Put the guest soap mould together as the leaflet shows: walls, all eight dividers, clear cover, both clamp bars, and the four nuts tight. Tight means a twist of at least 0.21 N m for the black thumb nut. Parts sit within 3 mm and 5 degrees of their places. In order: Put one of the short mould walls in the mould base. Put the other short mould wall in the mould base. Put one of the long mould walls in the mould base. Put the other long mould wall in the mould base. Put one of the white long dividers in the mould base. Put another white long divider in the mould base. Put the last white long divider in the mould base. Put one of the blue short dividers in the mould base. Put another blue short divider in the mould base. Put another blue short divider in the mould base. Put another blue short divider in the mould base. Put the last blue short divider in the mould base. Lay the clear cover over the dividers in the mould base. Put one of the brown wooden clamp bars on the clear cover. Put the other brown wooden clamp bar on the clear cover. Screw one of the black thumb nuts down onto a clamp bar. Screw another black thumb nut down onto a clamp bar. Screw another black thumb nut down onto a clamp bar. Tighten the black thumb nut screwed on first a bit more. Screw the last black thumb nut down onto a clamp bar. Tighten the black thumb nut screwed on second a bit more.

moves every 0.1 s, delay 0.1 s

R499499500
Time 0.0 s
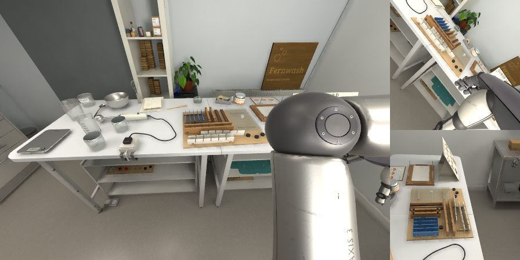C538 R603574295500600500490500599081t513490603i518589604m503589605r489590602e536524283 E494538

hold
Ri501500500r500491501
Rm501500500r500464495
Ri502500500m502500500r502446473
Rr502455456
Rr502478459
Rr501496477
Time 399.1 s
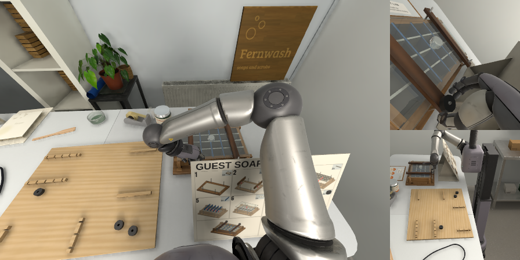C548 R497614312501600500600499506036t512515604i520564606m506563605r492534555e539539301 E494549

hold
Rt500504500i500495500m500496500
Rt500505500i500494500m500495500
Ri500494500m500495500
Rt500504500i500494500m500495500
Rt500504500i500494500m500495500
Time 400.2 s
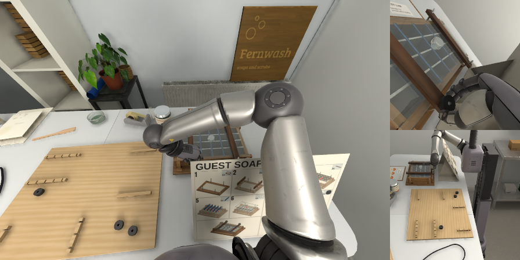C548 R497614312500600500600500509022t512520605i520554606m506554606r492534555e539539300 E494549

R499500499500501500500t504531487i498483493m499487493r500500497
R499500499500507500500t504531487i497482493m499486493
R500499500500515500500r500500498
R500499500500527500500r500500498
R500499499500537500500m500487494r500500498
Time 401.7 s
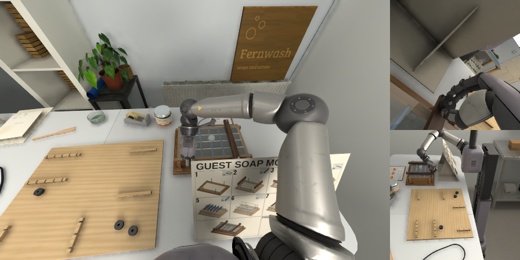C548 R497614312500600500480500402018t511523604i519554606m504553605r491536547e556546302 E494549

R501500499500559500500
R500499499500551501500
R500499499500540501500
R500499499501529501500
R500500499501517500500
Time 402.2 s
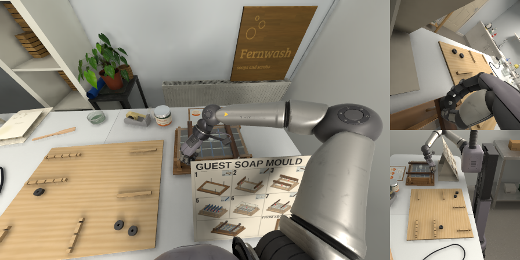C548 R497614312499600499416499445018t510523604i519554606m504553605r491536547e574546294 E494549

Rt506529488i498481493
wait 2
Rt505523492i498485495m500489496
Rt501508498i499495499m500496499
Rt500499500i499501500m500501500
R501498498t500498500i499502500m500502500
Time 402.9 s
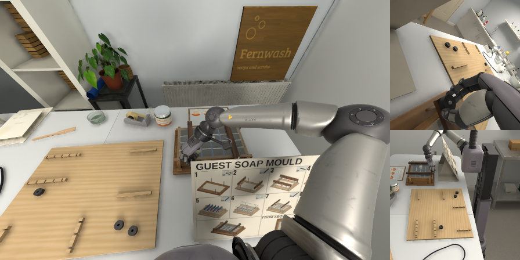C548 R497614312499600499411499455019t511522604i520555606m504554605r491536547e577545292 E494549

R500487498t500497500i499503500m500503500
R500474498501497500500t500496500i500504500m500504500
R499464500501489500500t501492500i500510499m500510499r500499504
R499464501500479500500t501494500i500508499m501508500e493502506
R498475504500469500500t502496500i500505499m501505500r500499505e485511516
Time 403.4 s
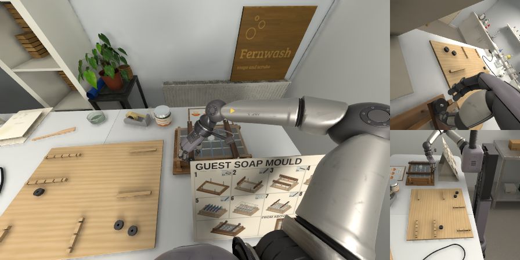C548 R497606312499600501414499449034t511516604i520563606m504562605r492535549e577543290 E494549

R498488506500463500500r500499505e478515522
R498497507500460500500i500499500
R497500505500459499500
R497500504500459499500r500500501
R498500504500459499500r500500501
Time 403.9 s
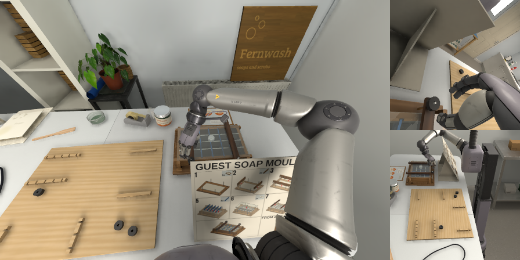C548 R497602314499600500454500411039t513514604i520565605m505565605r492534555e568547298 E494549

R498500505500459500500
R498500505500458500500
R498500505500458500500
R498499505500458500500
R498499504501459500500
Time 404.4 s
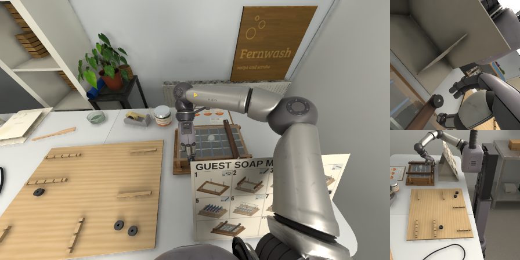C548 R497602317499600499514499401039t513514604i520564605m505565605r492534555e554549303 E494549

R499499504501459500500e475495502
R499499504501459500500e475486497
R499499505500459499500e474477492
R499500505500459499500e474471488
R499500504500459499500e475468484
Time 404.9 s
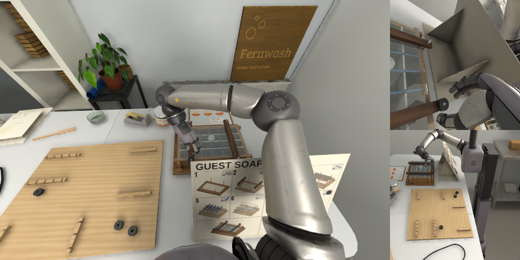C548 R497602319500600499569500427039t513514604i520564605m505565605r492534555e543545303 E494549

R499499504500460500500e478467481
R499499504500462500500e483472482
R499498503500468500500e491481487
R499499502500475500500
R499499501500485500500
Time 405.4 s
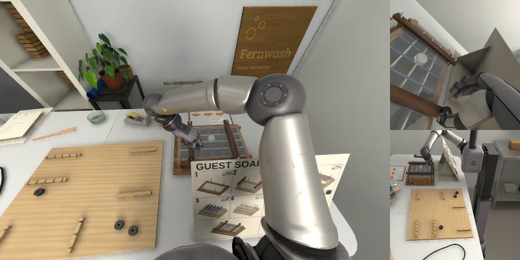C548 R496602322500600499597499474039t513514604i520564605m505565605r492534555e535533297 E494549

hold
hold
hold
hold
B495504500
B487512500
